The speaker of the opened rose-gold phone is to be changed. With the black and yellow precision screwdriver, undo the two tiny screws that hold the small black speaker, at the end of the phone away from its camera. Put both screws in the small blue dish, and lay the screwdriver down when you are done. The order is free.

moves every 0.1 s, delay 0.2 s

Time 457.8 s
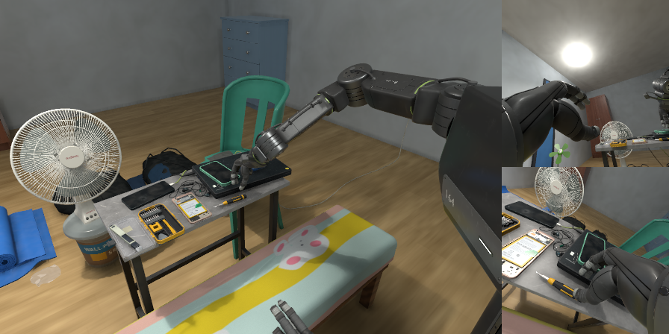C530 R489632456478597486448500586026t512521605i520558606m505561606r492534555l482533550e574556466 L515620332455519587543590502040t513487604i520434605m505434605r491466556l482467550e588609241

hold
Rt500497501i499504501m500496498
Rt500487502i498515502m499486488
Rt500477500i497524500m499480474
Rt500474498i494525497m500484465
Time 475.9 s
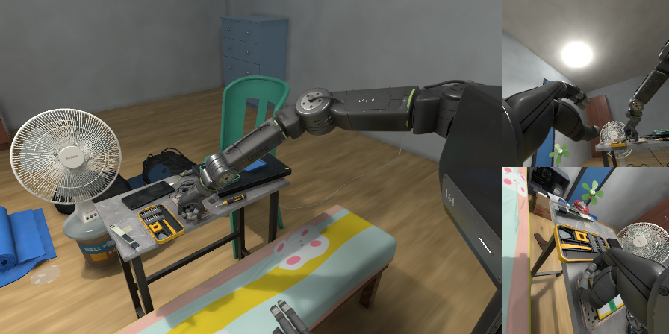C530 R454647429500600500401500511000t515533590i516543591m506537554r492535548l482535544e542565437 L515620332455519587543590502040t513487604i520434605m505434605r491466556l482467550e588609241

hold
Ri501496497m500500499
Rt501505497i501495497r500501499
Rl500501499
Rm500501499
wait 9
R501498499
R501497499
R501495500
R502494500
R502494500
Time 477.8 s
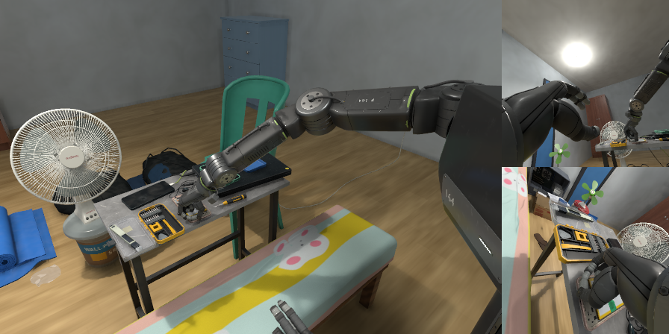C530 R454647429500600500401500511000t515533590i517543591m505538553r492536547l482535543e542565437 L515620332455519587543590502040t513487604i520434605m505434605r491466556l482467550e588609241

R502495500
hold
hold
hold
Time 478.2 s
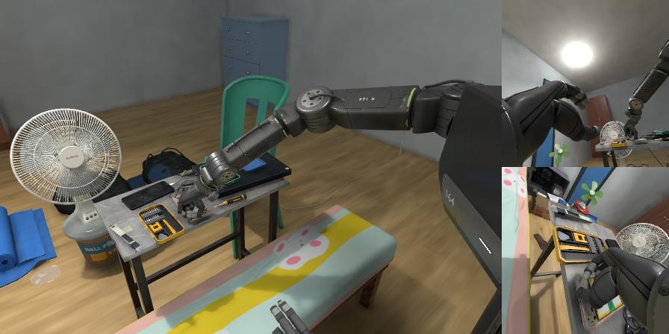C530 R455645429500600500401500511000t515533590i517543591m505538553r492536547l482535543e542564438 L515620332455519587543590502040t513487604i520434605m505434605r491466556l482467550e588609241

hold
Rt500504498i500496498m500499501l501499501
hold
hold
hold
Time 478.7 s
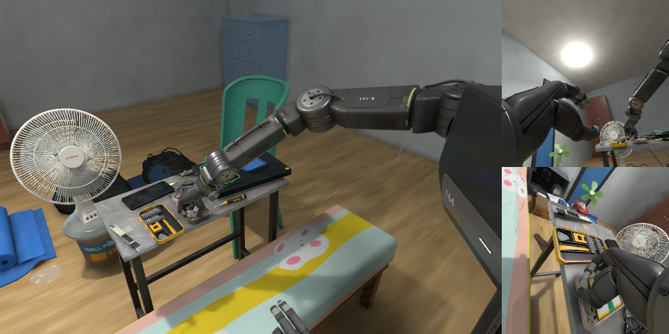C530 R455645429500600500401500511000t515533590i516543592m505538553r492536547l482535543e542564438 L515620332455519587543590502040t513487604i520434605m505434605r491466556l482467550e588609241

R501501499
R501502499501499500500
R501503499500492500500
R500502499500485500500t501505498
R500501500500480500500
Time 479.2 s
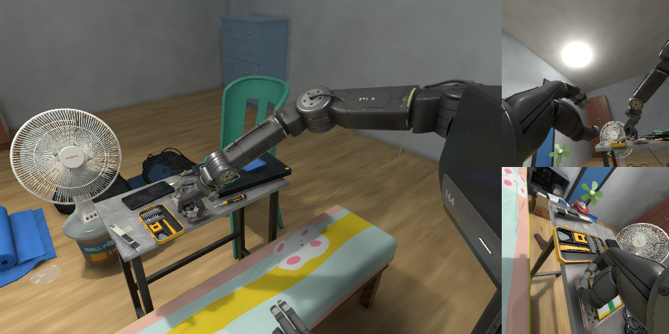C530 R455645429500600500401500511000t515533591i516543592m506537554r492536548l482535544e542564438 L515620332455519587543590502040t513487604i520434605m505434605r491466556l482467550e588609241

R500499500500478500500
R501499500500478500500i501495497
R501499500500477501500
R500499500500477501500
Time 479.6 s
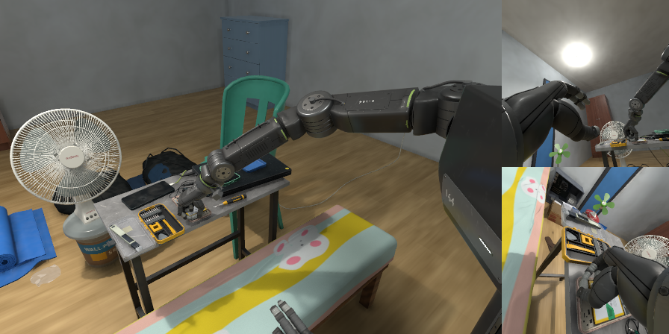C530 R454646429501600500400501492000t515533591i516543592m506537554r492536548l482535544e543568438 L515620332455519587543590502040t513487604i520434605m505434605r491466556l482467550e588609241

R500499499500477501500
R500499499500477500500
R501499499500478500500
R502499499500484501500
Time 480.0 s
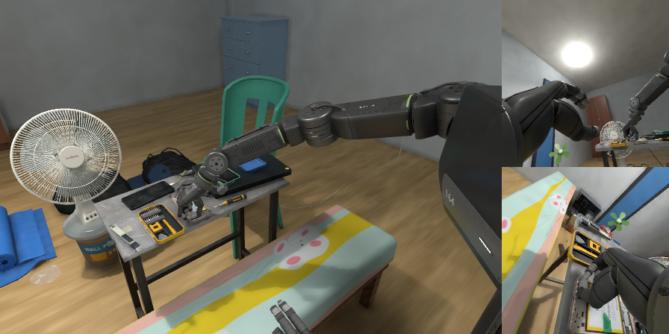C530 R454646429501600500406501466000t515533591i516543592m506537554r492536548l482535544e544574435 L515620332455519587543590502040t513487604i520434605m505434605r491466556l482467550e588609241

hold
R502499499
hold
hold
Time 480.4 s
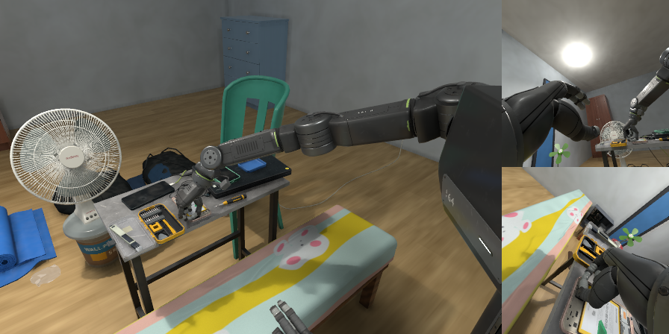C530 R454646428500600500414500448000t515533591i516543592m506537554r492536548l482535544e541577429 L515620332455519587543590502040t513487604i520434605m505434605r491466556l482467550e588609241

hold
hold
hold
R502498499
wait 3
